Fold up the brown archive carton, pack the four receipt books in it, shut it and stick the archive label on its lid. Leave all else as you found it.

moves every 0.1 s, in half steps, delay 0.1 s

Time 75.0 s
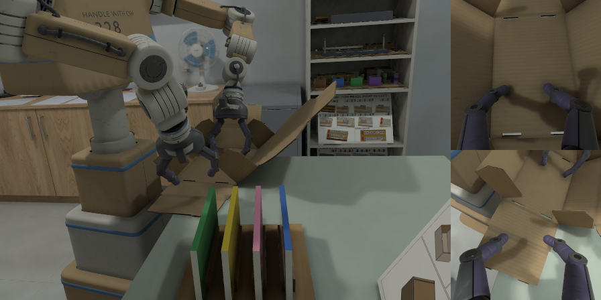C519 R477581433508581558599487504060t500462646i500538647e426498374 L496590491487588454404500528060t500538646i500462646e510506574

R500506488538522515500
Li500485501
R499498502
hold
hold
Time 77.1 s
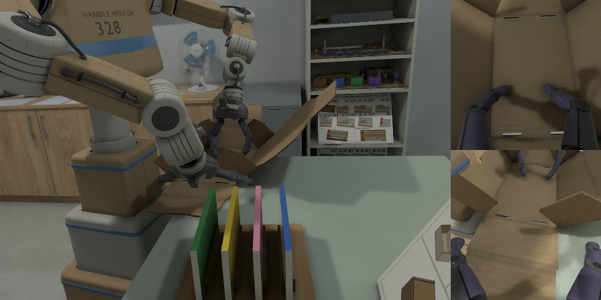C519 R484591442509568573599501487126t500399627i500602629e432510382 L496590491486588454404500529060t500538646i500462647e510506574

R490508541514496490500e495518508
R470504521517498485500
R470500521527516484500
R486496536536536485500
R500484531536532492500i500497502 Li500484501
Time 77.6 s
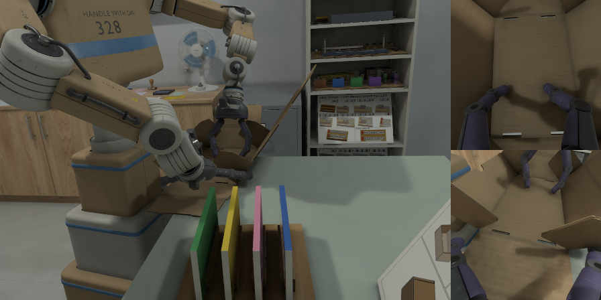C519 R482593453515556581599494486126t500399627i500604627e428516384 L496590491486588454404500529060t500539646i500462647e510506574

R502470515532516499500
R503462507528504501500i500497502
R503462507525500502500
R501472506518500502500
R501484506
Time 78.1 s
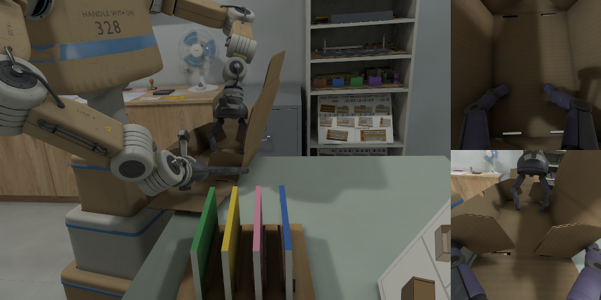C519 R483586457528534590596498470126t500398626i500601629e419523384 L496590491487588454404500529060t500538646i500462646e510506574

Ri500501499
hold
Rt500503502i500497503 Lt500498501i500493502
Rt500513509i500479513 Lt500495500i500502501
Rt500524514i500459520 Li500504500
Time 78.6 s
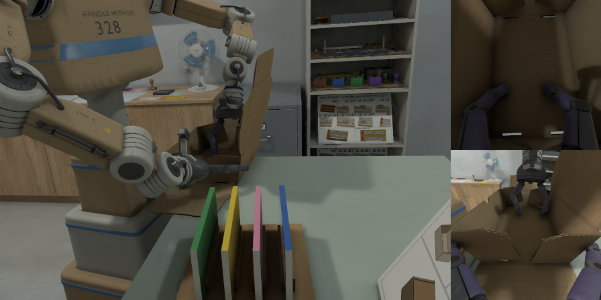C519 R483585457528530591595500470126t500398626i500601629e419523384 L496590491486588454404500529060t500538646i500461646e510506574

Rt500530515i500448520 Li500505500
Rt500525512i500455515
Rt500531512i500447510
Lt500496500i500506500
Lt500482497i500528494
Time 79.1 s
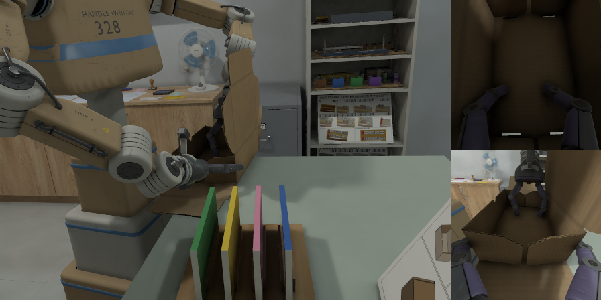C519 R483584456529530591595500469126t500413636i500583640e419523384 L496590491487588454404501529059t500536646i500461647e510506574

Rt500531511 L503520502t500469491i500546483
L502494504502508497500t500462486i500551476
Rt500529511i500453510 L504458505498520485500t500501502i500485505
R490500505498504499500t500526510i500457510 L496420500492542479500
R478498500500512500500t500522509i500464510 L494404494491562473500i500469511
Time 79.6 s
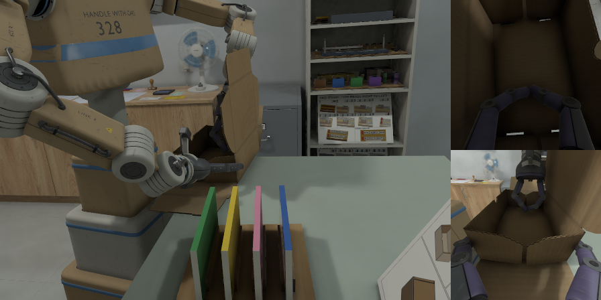C519 R483584457529530591595500470126t500412637i500583639e419523384 L496585492487588455408505538011t500519643i500491640e511504574

R474498493500516500500t500517507i500472509 L497400486490574470500
R475500484500518500500t500514506i500477508 L495398478490580467500t500501499e515414472
R478500474500514500500t500512506i500481508 L494414465496578462500
R480500464500510500500t500511506i500482507 L494432454503574454500t500501500
R483500456t500514507i500478508 L493444444506568449500
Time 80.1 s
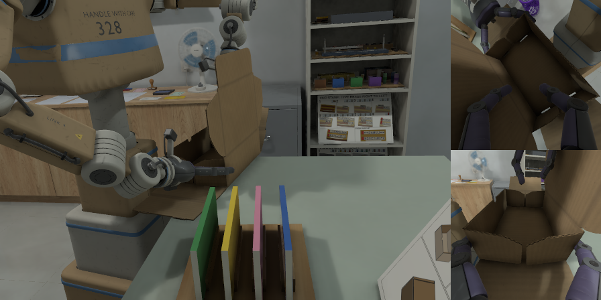C519 R478584454540530587591500458126t500411636i500583639e408524380 L495562486485590459455531584047t500532645i500468646e515485568

R485500453i500478508 L495448440507562445500
R489500462t500516508i500476509 L494448449505560444500
R494500472t500518508i500473509 L494448461504558446500e465430425
R497500486i500472509 L502454471504550453500
Rt500518508 L517460473503542462500
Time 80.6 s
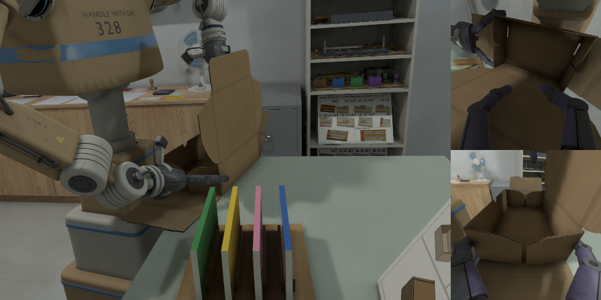C519 R476584444541530586590500457126t500412636i500583639e404521378 L495549472509593465523532592048t500533646i500468646e509467545

Ri500471509 L534470472502524478500
L549480467
L556488467
L559496471
L558502475498500499500t500499500
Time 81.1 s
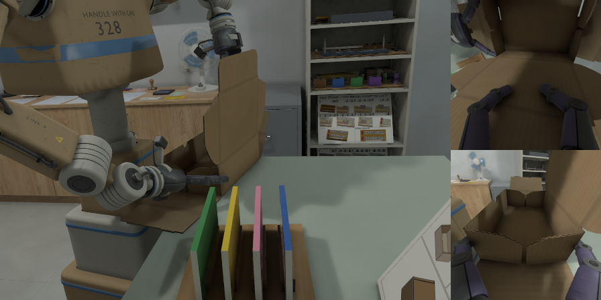C519 R476584443541530586590500457126t500412637i500583639e404520377 L506544464516592465540526588049t500533646i500468646e505461538

L556508476
L552514478
L543516480
L503502499e498500496
L454480523e502476515
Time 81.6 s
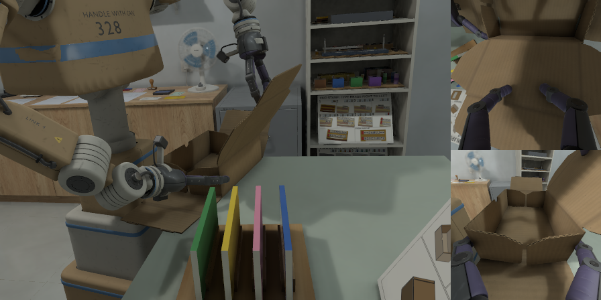C519 R476584443542530586590500456126t500412637i500584639e404521377 L519547458516592465540526588048t500532646i500468646e504466534

L431476553505504508500
Ri500469510 L432486573510506521500
L441500588516510534500
L450510594520512539500
L470518599514510530500
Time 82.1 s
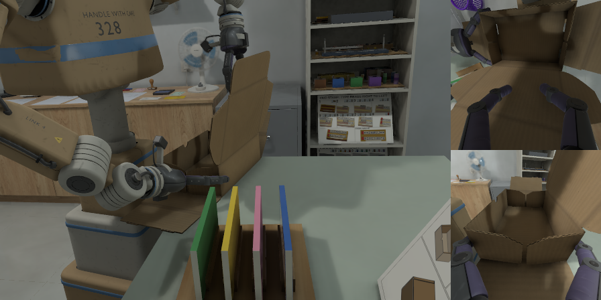C519 R476584443541530586590500456126t500412637i500584639e404521377 L504544474500596472540525588047t500532646i500468646e508462544

L493522604503504518500
L511526606496500510500
L518526606494500506500e516524612
L518528602491502506500e505522612
L519530600490500505500
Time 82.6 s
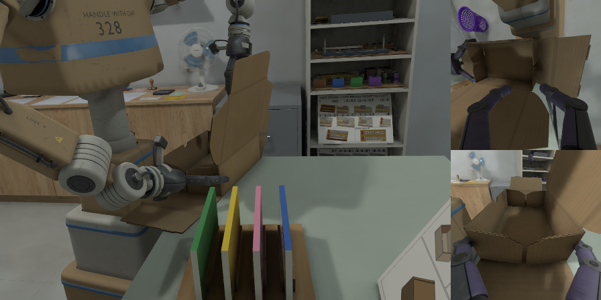C519 R476584443541530586590500457126t500412637i500584639e404520377 L505551499488595472540531587047t500532646i500468646e514467568

L524532600488500507500
L528532598487500506500
L521522571490500505500
Rt500516507 L507508530
R497500501500500500500
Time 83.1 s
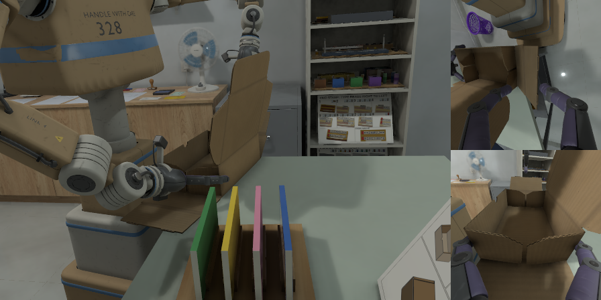C519 R476584444541530586590500457126t500412637i500584639e404520377 L510558521483591462538541583047t500532646i500468646e510475596

hold
L499498502
R497500498 L507514523492500505500
R496500495t500517508i500468510 L515536550482502510500
R497500493 L523548569476502511500
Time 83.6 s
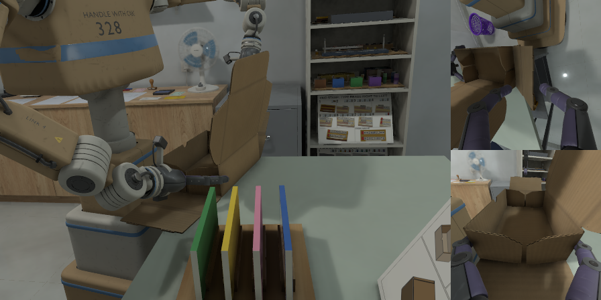C519 R476584443541530586590500457126t500412636i500583640e404520377 L511560523481589460537545582047t500532646i500468646e509476599

R495500492 L523550569474500512500
R495502492 L508554536479500508500
Rt500516508i500471509 L495562497484500506500e499538494
L485554467488500504500e515536472
Rt500515507i500473509 L483538456491500504500
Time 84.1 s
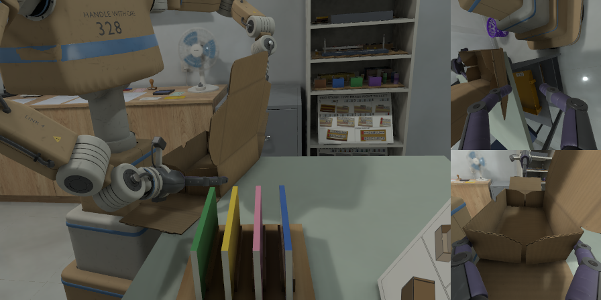C519 R475584442541530586590500457126t500411636i500582640e404520377 L514575531473578444533562571048t500532646i500468646e504487609

Rt500514507i500475508 L482510450492500502500
Ri500477508 L486480444492498502500
L487468439493498503500
L484470440494500501500
Ri500478508 L479478439493500503500
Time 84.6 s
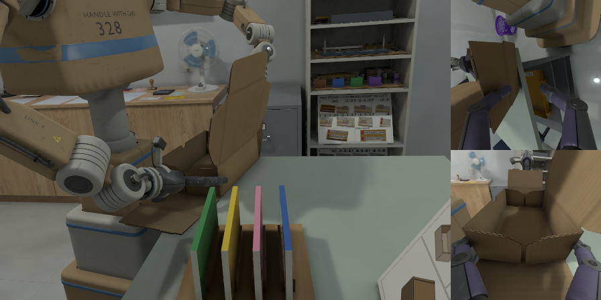C519 R475584442541530586590500457126t500410636i500582640e404520377 L510575518471574439531568567047t500532646i500468646e506492603

L475484442493500503500
L473490445493500503500
L473494450
Rt500513507i500479508 L473496452i500500501
L475498453e512504463
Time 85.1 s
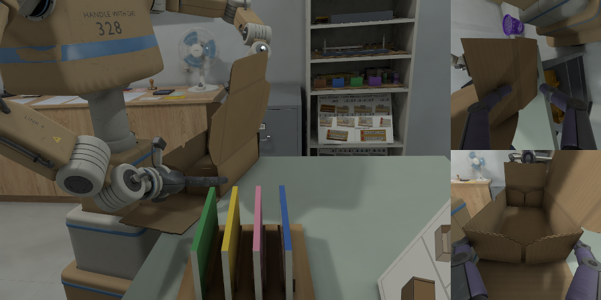C519 R475584442541530586590500457126t500410636i500582640e404520377 L504572503470570436530571564047t500532646i500468646e509494596

L479506458501500498500
Rt500512506i500481507 L480516461503500499500
Rt500511506i500482507 L481526467510500495500i500495501
Rt500512506i500483507 L483528470521500490500i500494501
Ri500482507 L485522476537500483500i500494501
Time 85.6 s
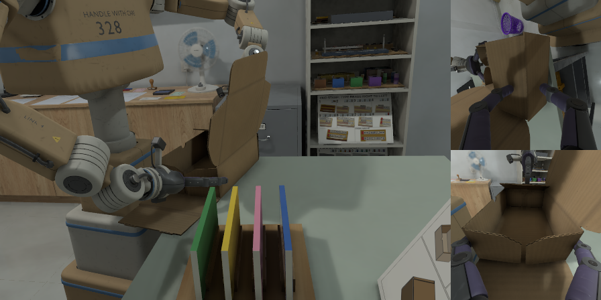C519 R475584441541530586590500457126t500410636i500583640e404520377 L500576494471574439531568567046t500532646i500469646e511497586

L486514477550500477500
R499500502 L491506485542500479500i500500501
Rt500513507i500480508 Li500503501
Li500504500
Li500505500
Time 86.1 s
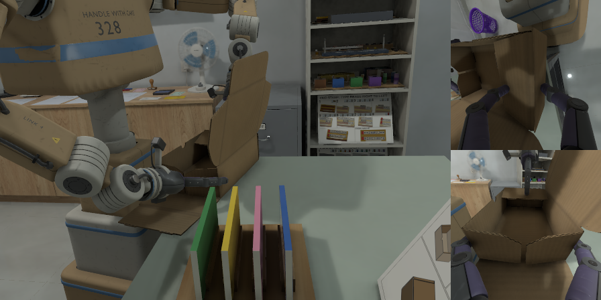C519 R475584441541530586590500457126t500410636i500583640e404520377 L498579490481590461538543582053t500533646i500463647e514491567

Rt500512506i500483507 L500500504504500498500i500506500
Rt500505503i500493503 L497502508520500491500i500507499
Rt500499500i500501500 L496504510541498481500
Rt500497498i500503498 L496510507554498475500i500508499e475460363
Rt500496496i500504497 L496512502557500474500i500508499
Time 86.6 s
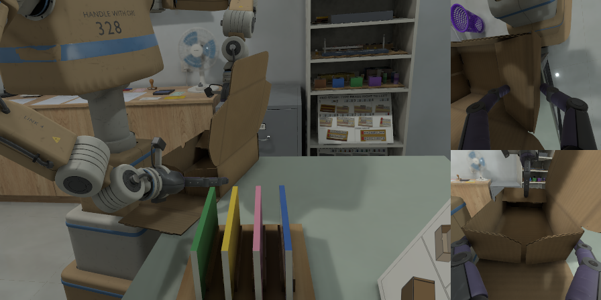C519 R475585441541530586590500457126t500408635i500585639e403520377 L498579491489597477540525588051t500532646i500465647e514488558

Rt500490491i500515491 L497508501541500481500
Rt500492493 L497502501i500505500
Li500503500
Ri500504497 Li500501500
hold
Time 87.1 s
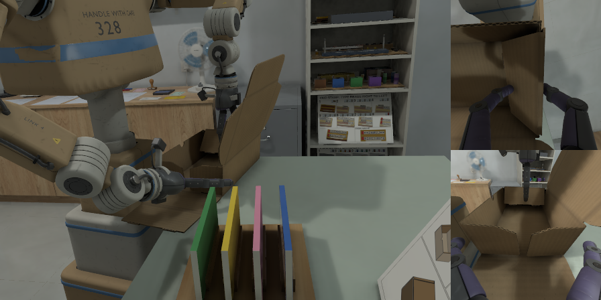C519 R475585442541530586590500457126t500399627i500600631e404520377 L498581491500600500542500591045t500533646i500471646e507484537

Rt500501500
Li500499500
R497496501
hold
Li500498501
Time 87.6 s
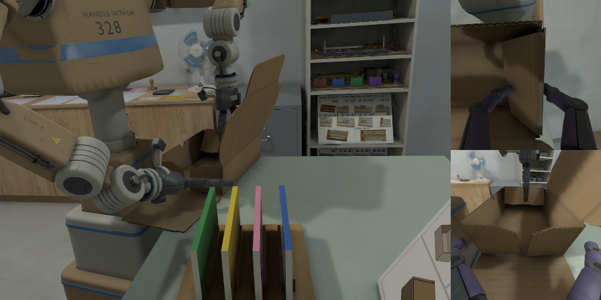C519 R475585441541530586590500457126t500400627i500601630e404520377 L498581491500600500542500591046t500533646i500470646e507484537

Rt500499500
hold
Li500499500
L500500504
L501502510i500499500
L501506517t500500499
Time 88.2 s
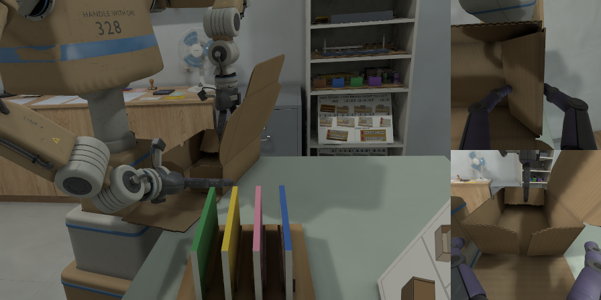C519 R475585441541530586590500457126t500399627i500601630e404520377 L498581491500600500542500591048t500533646i500468647e507484537

L503508521
L503510521
L504516517t500500501i500501500
L500520512t500500501
L500518507i500502500
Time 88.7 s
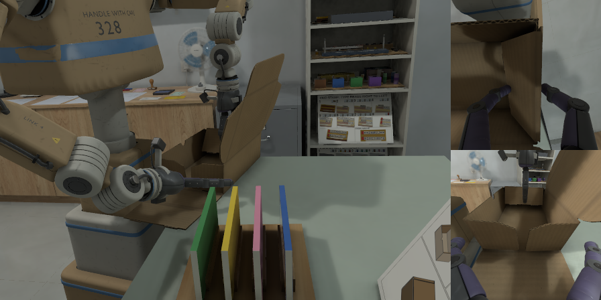C519 R475585441541530586590500457126t500399627i500601630e404520377 L499584495500600500542500591049t500533646i500467647e509486540

L498516506
L498514503
R494494494497500501500 L498512503
R486488470494498501500 L499506502i500502500
R476484449493496503500
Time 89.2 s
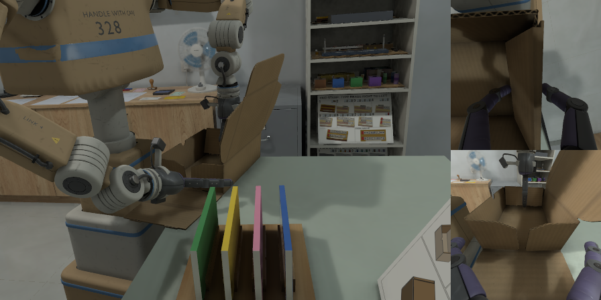C519 R475585441541531586590500457126t500399627i500601630e403519377 L499588496500600500542500591049t500533646i500467647e508489540

R471482441492496505500
R473486452492496505500e493464481
R486490474 Lt500498499
hold
hold
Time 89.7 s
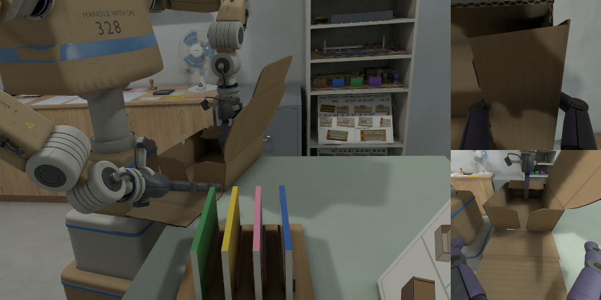C519 R469582429538537585591500459126t500399627i500601630e400511372 L499589496500600500542500591049t500534646i500468647e508489540

Lt500497499i500502499
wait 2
L500498504t500497500
R500496504
Li500500501
hold
L498498503
R500498504
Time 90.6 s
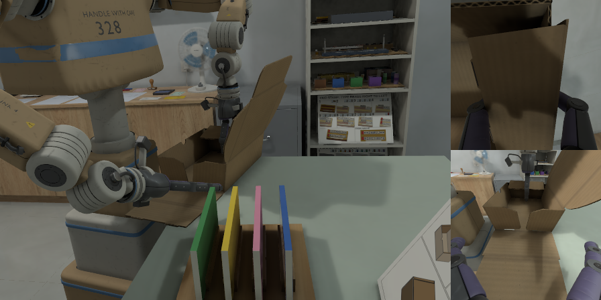C519 R469582429538537585591500459126t500399627i500601630e400511372 L499589496500600500542500591049t500533646i500467647e508489540

R507502530501502498500
R516506560505506496500 Li500502500
R520504569507506497500
R518500557507504497500 Li500503500
R517500544504502498500 Lt500497500
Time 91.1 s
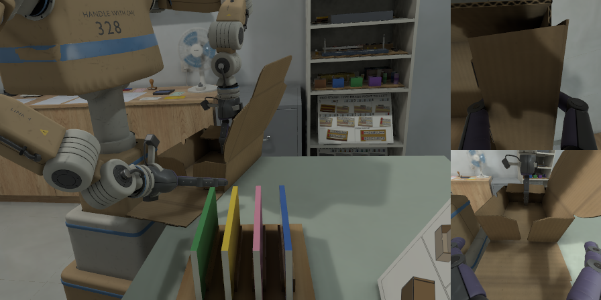C519 R473583439541533585590500457126t500399627i500601630e401516374 L499589496500600500542500591049t500533646i500467647e508489540

R515502540504500498500
R511500528
R505498515 Lt500497499
hold
hold
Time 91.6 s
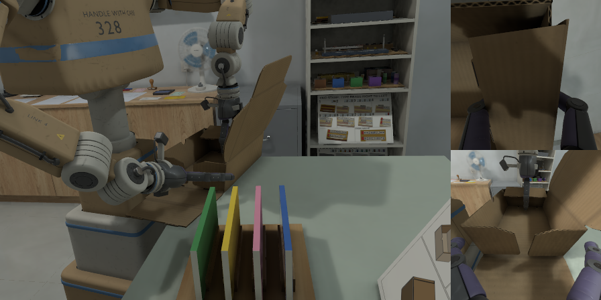C519 R476583446541531586590500457126t500399627i500601630e404520377 L499589496500600500542500591048t500533646i500468647e508489540

R501498510 L498498496t500500499i500499500
R504500517 L495498492t500514500i500485500
R508502521 L494498494t500529499i500470499
R509502520 Lt500528499i500468498
R505500515 L499498502t500515499
Rt500501501 Lt500504500i500495499
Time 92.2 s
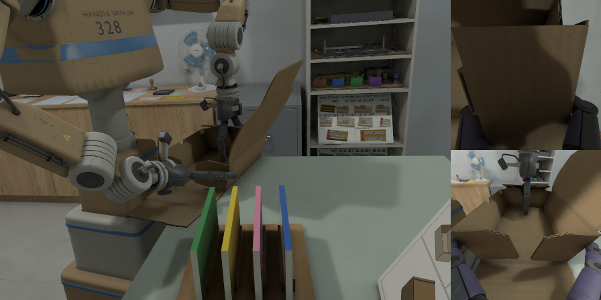C519 R477584449541531586590500457126t500398626i500601629e406522379 L498589495500600500542500591098t500558646i500443647e508489539

Li500504500
Rt500502501 Lt500499500i500507501
Rt500505503i500493505 Lt500498500
R501498506t500515510i500475515 Lt500497500i500504501
R505498508t500526515i500456521 Lt500493502i500510502
